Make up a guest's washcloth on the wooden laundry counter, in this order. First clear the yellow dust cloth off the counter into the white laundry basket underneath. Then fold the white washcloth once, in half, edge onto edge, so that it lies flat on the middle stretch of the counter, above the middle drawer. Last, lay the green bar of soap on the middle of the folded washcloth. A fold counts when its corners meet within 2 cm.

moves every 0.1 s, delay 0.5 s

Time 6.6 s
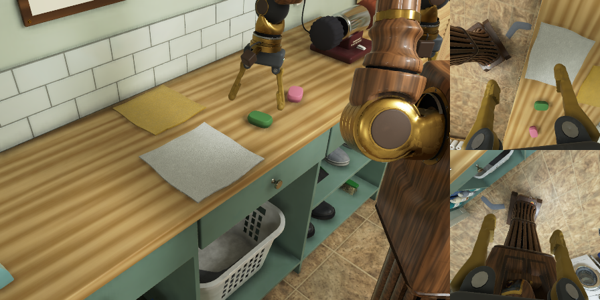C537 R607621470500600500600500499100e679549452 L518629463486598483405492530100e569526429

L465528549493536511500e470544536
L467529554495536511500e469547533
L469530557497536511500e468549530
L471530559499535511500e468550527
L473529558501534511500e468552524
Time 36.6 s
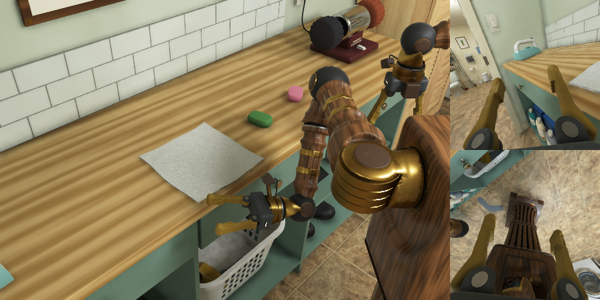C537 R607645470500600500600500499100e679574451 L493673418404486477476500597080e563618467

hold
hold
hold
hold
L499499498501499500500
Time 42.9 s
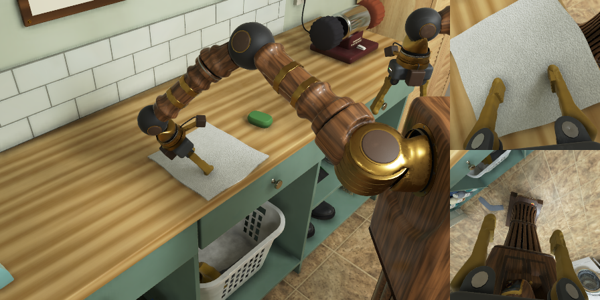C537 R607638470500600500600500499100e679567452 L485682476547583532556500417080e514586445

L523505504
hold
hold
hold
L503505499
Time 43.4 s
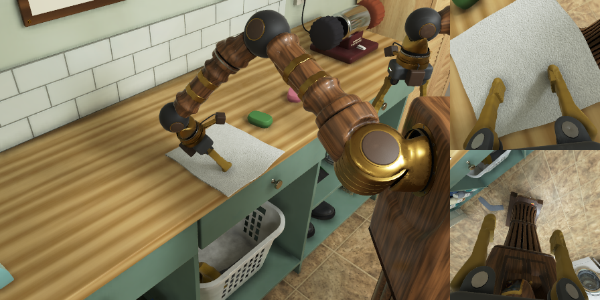C537 R607638470500600500600500499100e679567452 L497682479546583532557500418080e521581449

hold
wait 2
L503505499500505500500
L503505499500509500500
hold
hold
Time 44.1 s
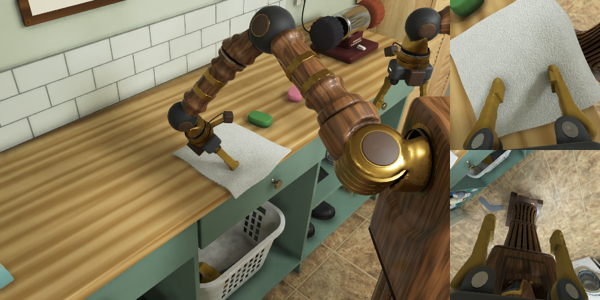C537 R607638470500600500600500499100e679566452 L501682480546583533557500418080e524579449

hold
L503487497501501500500e509499505
L507471496504501501500e515484500
L521468493514501502500e512471490
L535476489526500503500e500468479
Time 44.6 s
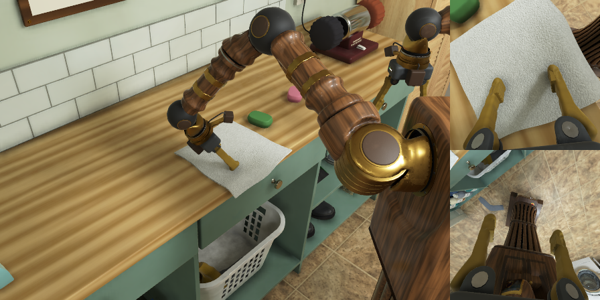C537 R607638470500600500600500499100e679566452 L502682480548582529552500414080e524580450

L545488486534499504500e485475472
L547494486536498504500e473487471
L549495485536499504500e465502474
L550495485536499504500e460519480
L548497485536500505500e457537487
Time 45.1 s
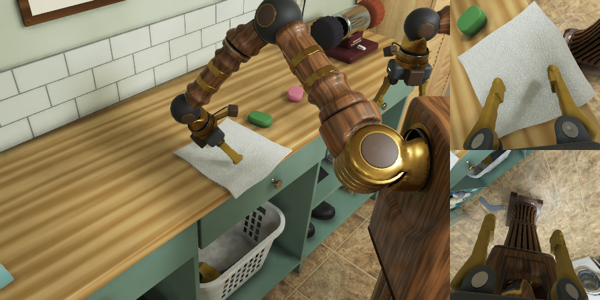C537 R607638470500600500600500499100e679567452 L506674479547580537551509414080e527573447

L541503487534499506500
L525517493527500508500
L509531499520500510500
L495537505513501510500
L488533509509501508500
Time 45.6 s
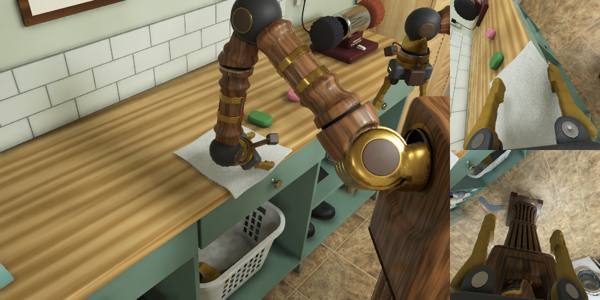C537 R607638470500600500600500499100e679566452 L527672474542552574551554433080e514567433

L486517511505501505500
L487501511
L491484507
L495476503500500501500
L498479499
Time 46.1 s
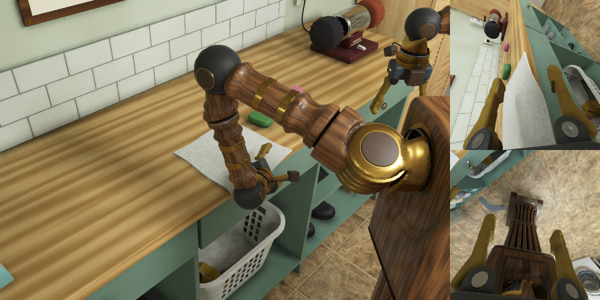C537 R607638470500600500600500499100e679566452 L535682473537529588543579456080e497591429

hold
hold
hold
hold
hold
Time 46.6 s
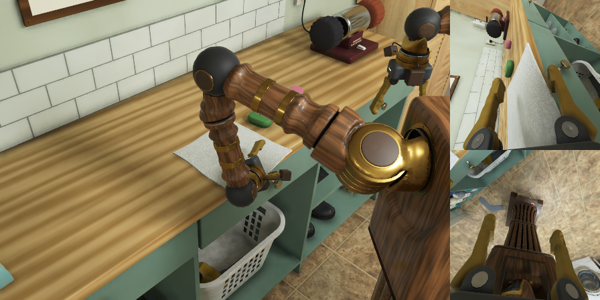C537 R607638470500600500600500499100e679566452 L530679477537527589540582459080e497591429

L500499499500500500460
L500500499500500500460
L500499498500500500460
L500499498500500500460
L500499498500500500460
L500499498500500500475e506502509
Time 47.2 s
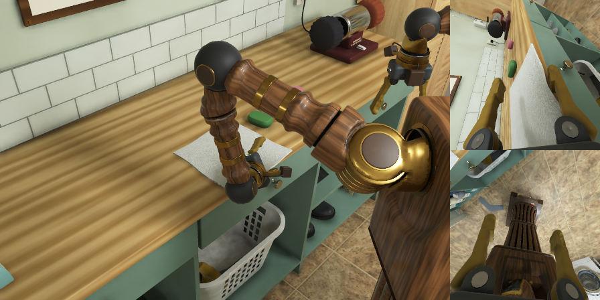C537 R607638470500600500600500499100e679566452 L530678477536527589540582459080e497589429

hold
hold
L500499498499500499500
L499496500495501495500
L497492502490501490500
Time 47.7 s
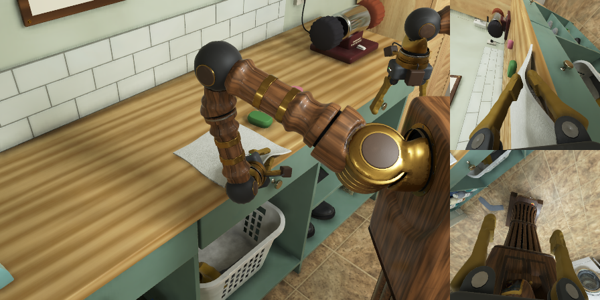C537 R607638470500600500600500499100e679566452 L530678477536527589540582459003e497589429

L496488503486501486500
L495487503484500485500
L494486503483499484500
L494487503483499484500
L495487503483500484500
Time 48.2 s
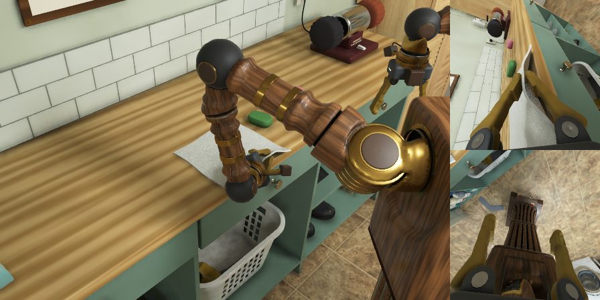C537 R607638470500600500600500499100e679567452 L530677477537528588543579456003e498588429

L495487503483500484500
L494487504483500484500
L493487505484500484500
L492487506484500484500
L491488507484500483500
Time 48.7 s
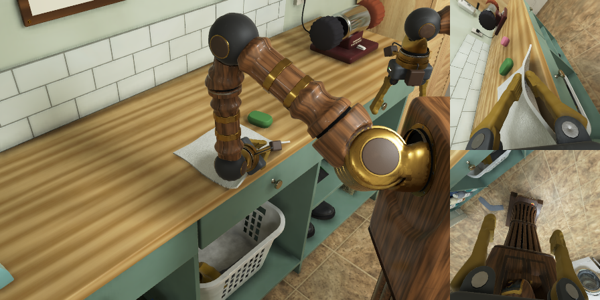C537 R607638470500600500600500499100e679567452 L528672480545539580559555440003e504576429

L491488508483500483500
L491488509483500483500e513506520
L490487509484500484500e512509521
L488487511485500485500
L481488515488500488500
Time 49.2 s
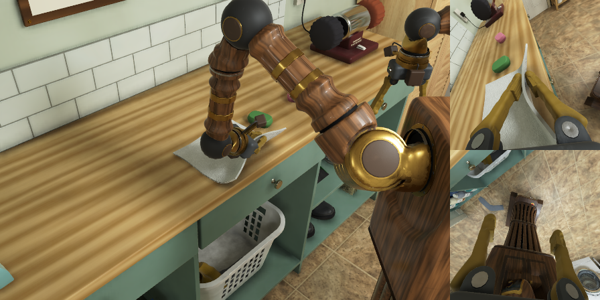C537 R607638470500600500600500499100e679567452 L525667482555546570568523431003e510568430

L474489521492500491500
L469494524495499494500
L466499525497499497500
L466506524498499498500
L466512523498499498500
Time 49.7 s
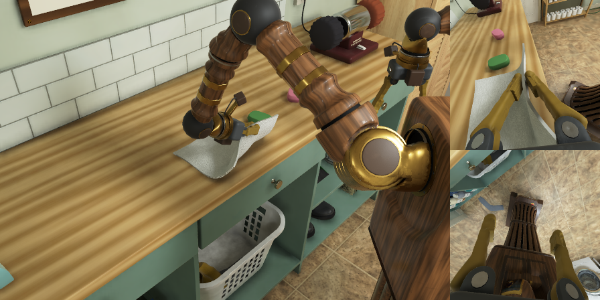C537 R607638470500600500600500499100e679566452 L521662487566547558569490429003e514568434

L469519522498499498500
L472523520498499497500
L479526518496499495500
L485526515493499493500
L492523513492499493500
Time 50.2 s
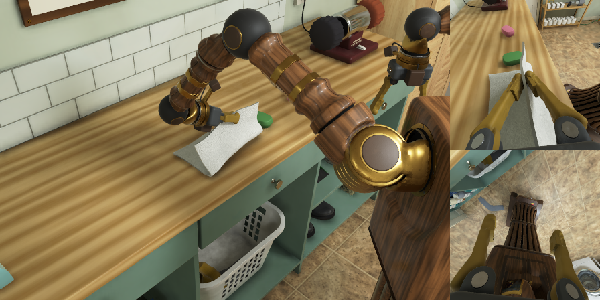C537 R607638470500600500600500499100e679566452 L507661498570546554568479430003e511576437

L498518512493499494500
L504510511496499496500
L508504511
L508500507
hold
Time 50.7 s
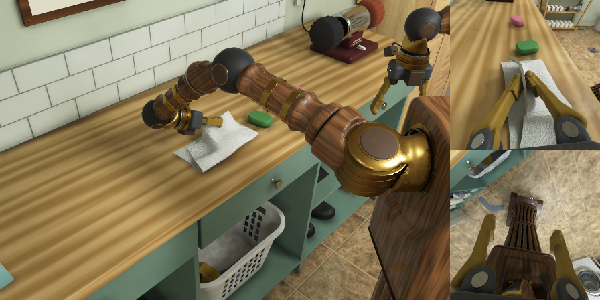C537 R607638470500600500600500499100e679566452 L497672508574545551566469431003e505597441

hold
hold
hold
hold
hold
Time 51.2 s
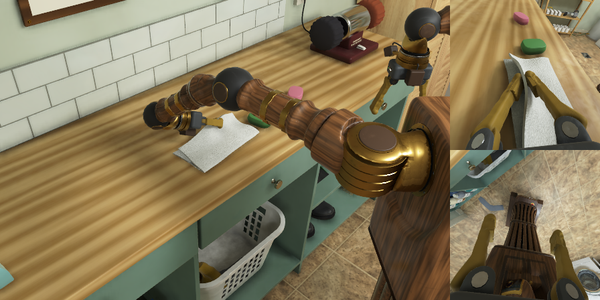C537 R607638470500600500600500499100e679566452 L498676513576544549565462434003e506609444

hold
hold
hold
hold
hold
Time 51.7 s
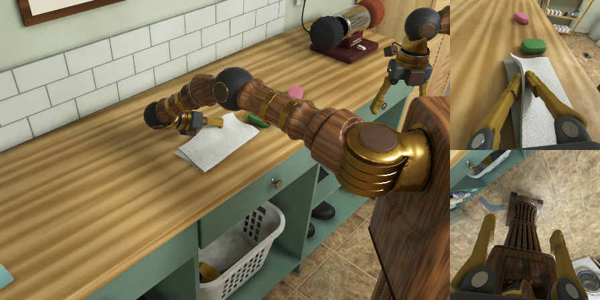C537 R607638470500600500600500499100e679567452 L498676514576544549565462434003e506609444

hold
hold
hold
hold
hold
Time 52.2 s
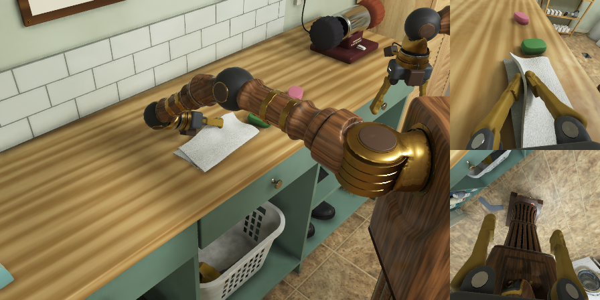C537 R607638470500600500600500499100e679567452 L498676514576544549565462434003e506609444

hold
hold
hold
hold
hold
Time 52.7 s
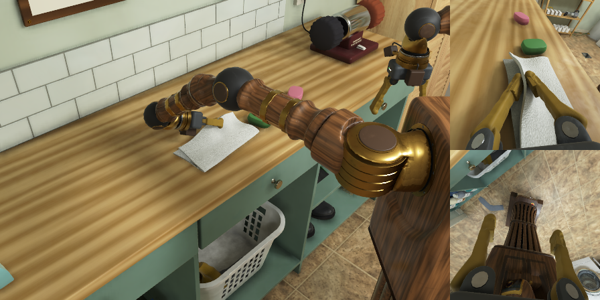C537 R607638470500600500600500499100e679567452 L498676514576544549565462434003e506609444

hold
hold
hold
hold
hold
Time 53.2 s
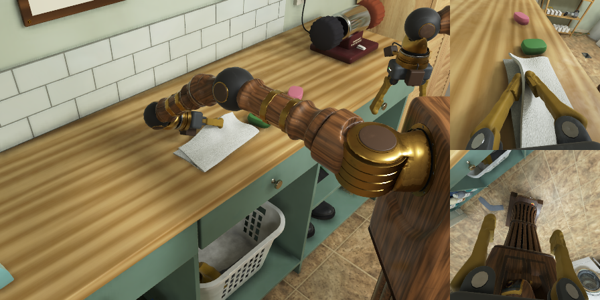C537 R607638470500600500600500499100e679567452 L498676514576544549565462434003e506609444

hold
hold
hold
hold
hold
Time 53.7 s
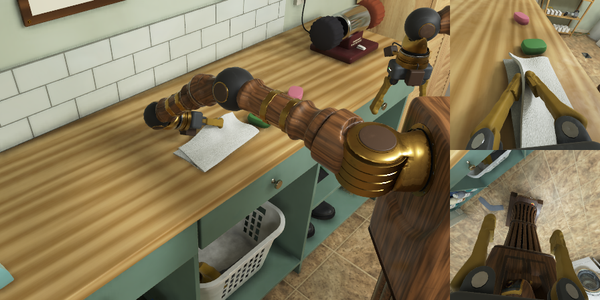C537 R607638470500600500600500499100e679567452 L498676514576544549565462434003e506609444

hold
L498497492
L494497488
L494498488
L497498492
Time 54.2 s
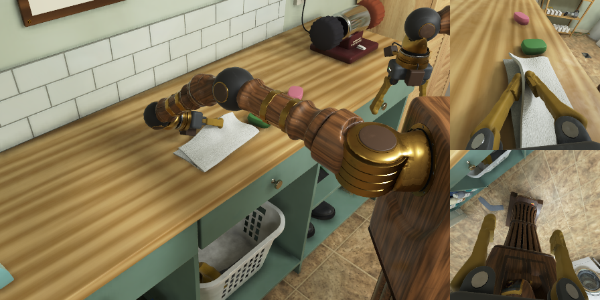C537 R607638470500600500600500499100e679567452 L498676514576544549565462434003e506609444

hold
hold
hold
hold
hold
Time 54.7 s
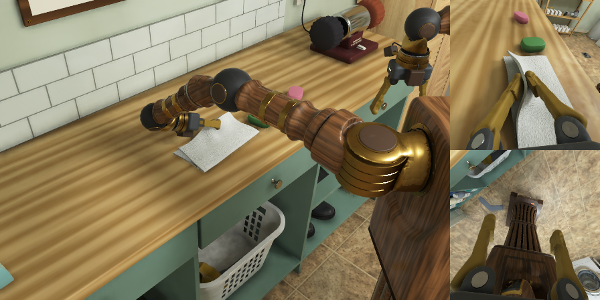C537 R607638470500600500600500499100e679567452 L496676511576544549565462434003e505609443

hold
hold
hold
hold
hold
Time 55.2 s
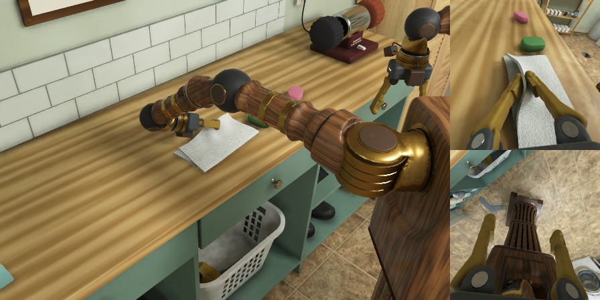C537 R607638470500600500600500499100e679567452 L495676511576544549565462434003e504610442

hold
hold
hold
hold
hold
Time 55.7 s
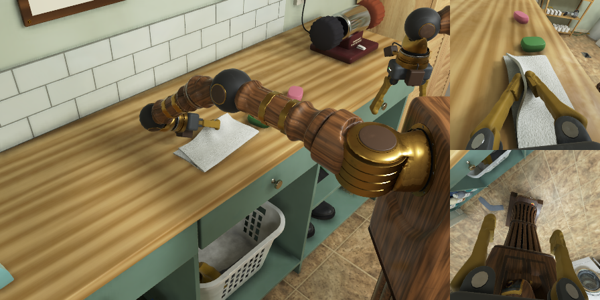C537 R607638470500600500600500499100e679567452 L495676511576544549565462434003e504610442

hold
hold
hold
hold
hold
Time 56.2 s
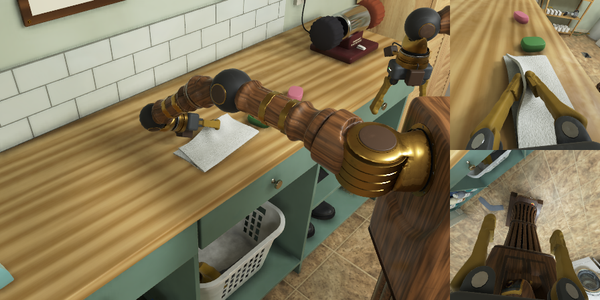C537 R607638470500600500600500499100e679567452 L496676511576544549565462434003e504610442

hold
L502498496500500500527
hold
hold
hold
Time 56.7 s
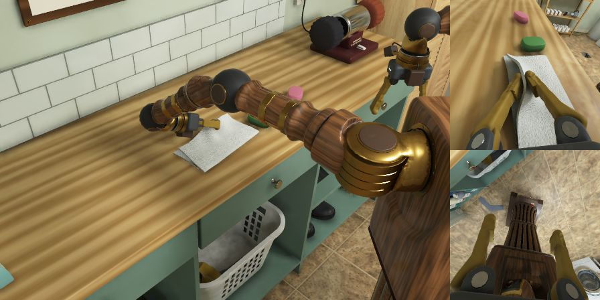C537 R607638470500600500600500499100e679567452 L496676511576544549565462434003e504610442

L502496497501500501500
L497488499506500507500
L492478500513500513500e507483504
L492467494515499519500
L497461483512498522500
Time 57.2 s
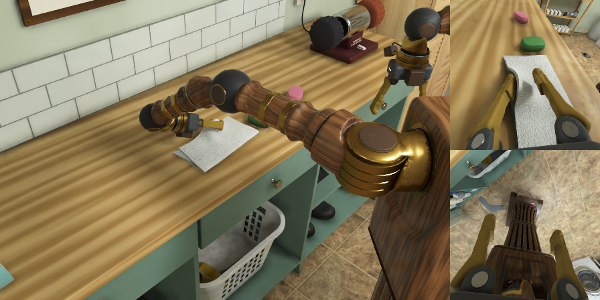C537 R607638470500600500600500499100e679567452 L495676511576543549565462434030e504610442

L504461467504495524500
L509464453496493525500
L508474457493494519500e536441496
L504485473494497511500
hold
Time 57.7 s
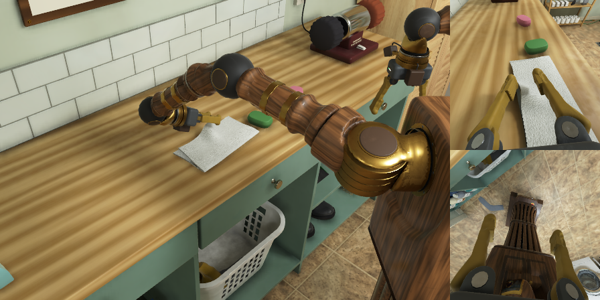C537 R607638470500600500600500499100e679566452 L493669511568547556569482430030e505601442

hold
hold
hold
hold
L500503500500510507539
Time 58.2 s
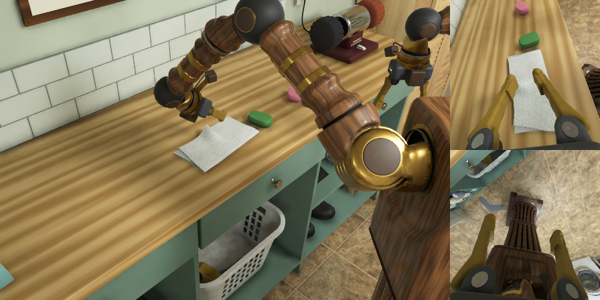C537 R607638470500600500600500499100e679567452 L495657497548565559577500436030e515568435

L500506503499521514500
L499509505499529519500
L499510505498531520500
L498510504498531520500
L498510504498531520500
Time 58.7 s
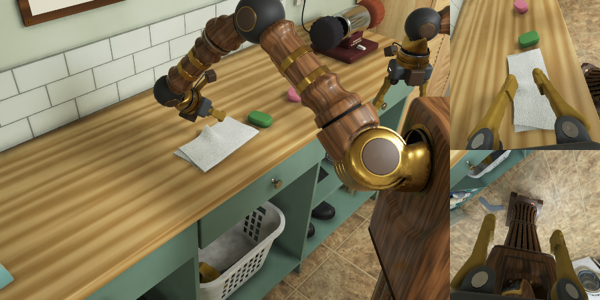C537 R607638470500600500600500499100e679567452 L495657497549566558576500436030e516568436

L498509505498531520500
L498510505498531520500e518528528
L498509505499531520500e520527527
L498509505499530520500
L497509505499530520500
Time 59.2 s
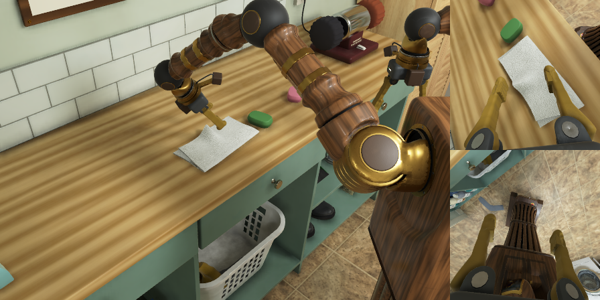C537 R607638470500600500600500499100e679567452 L494662500549580535541514410069e519573442

L497509505498530520500
L496509506498531520500
L497509506498531520500
L497509506499530519500
L497511505499527518500
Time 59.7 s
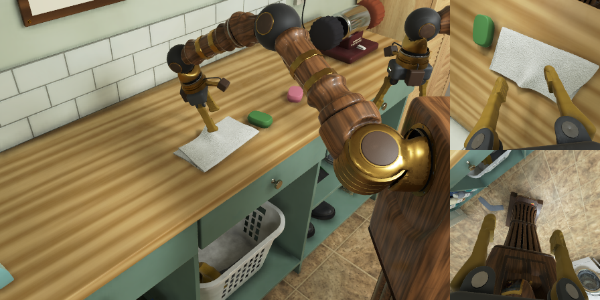C537 R607638470500600500600500499100e679567452 L493666503534593513491517402069e527578450

R500499498 L498517502500518512500
L499524499
L500529498500502502500
L499528498
L500520497
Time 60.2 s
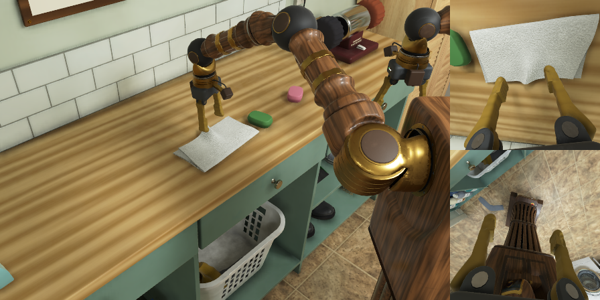C537 R607638470500600500600500499100e679567452 L492670507508600501445505417069e536581456

hold
hold
hold
hold
L501503497500500500530
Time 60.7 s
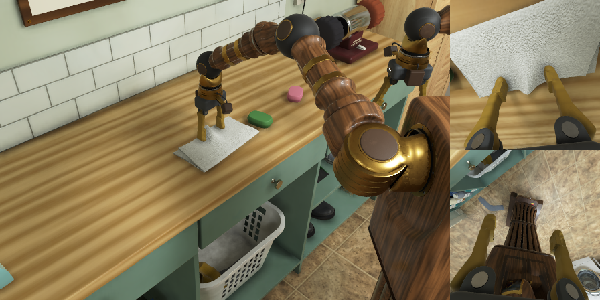C537 R607638470500600500600500499100e679567452 L491681507500600499435500424069e539586459

hold
hold
hold
L501498497
L501487498
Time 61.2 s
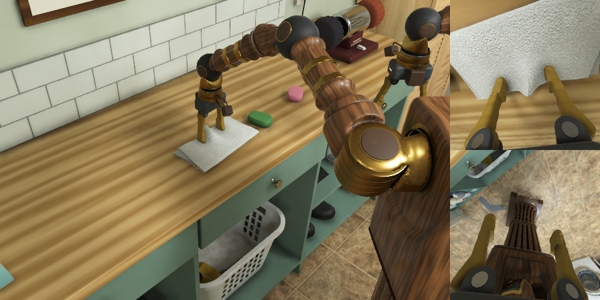C537 R607638470500600500600500499100e679567452 L491682507500600500435500424069e539587459

L500473498e503504502
L500461498e505498501
L501457497
L501457498
L500460498
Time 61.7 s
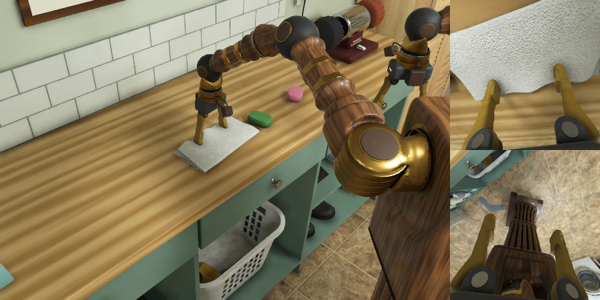C537 R607638470500600500600500499100e679567452 L491682507500600500435500424098e539587459

L500471498
hold
L501495497
hold
hold
